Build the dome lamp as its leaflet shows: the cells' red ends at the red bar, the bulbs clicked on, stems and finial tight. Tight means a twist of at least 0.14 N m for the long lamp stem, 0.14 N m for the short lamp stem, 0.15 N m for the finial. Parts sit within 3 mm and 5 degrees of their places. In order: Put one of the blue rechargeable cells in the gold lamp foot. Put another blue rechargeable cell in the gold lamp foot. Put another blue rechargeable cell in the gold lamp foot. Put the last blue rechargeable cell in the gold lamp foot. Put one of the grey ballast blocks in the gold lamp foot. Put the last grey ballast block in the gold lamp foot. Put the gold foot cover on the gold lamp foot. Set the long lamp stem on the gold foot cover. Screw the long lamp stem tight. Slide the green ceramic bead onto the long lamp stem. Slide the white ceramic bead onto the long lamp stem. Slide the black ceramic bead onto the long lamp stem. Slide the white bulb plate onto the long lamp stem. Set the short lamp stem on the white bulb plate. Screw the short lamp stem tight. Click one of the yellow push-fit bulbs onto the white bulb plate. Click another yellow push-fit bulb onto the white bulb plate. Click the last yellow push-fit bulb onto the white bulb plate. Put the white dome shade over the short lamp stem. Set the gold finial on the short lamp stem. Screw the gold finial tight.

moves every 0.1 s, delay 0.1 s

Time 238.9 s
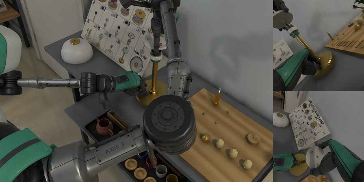C545 R521631438500600500514500599081t515500624i524597627m506594626r490543556l478542551e520608334 L510688431548586520421552467000t509446619i516442627m506456570r490458561l479460556e387679438

hold
hold
hold
hold
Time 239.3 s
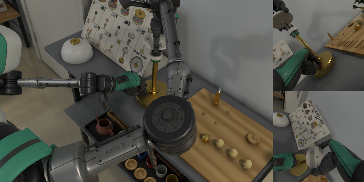C545 R521631438500600500514500599081t515500624i524597627m506594626r490543556l478542551e521608334 L510688431548586520421552467000t509446619i516442627m506456570r490458561l479460556e387679438

hold
hold
hold
R503501503
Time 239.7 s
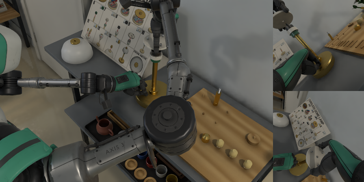C545 R521631438500600500514500599081t515500624i524597627m506594626r490543556l478542551e521608334 L510688431548586520421552467000t509446619i516442627m506456570r490458561l479460556e387679438

hold
R503502502
R503502502e499496499
hold
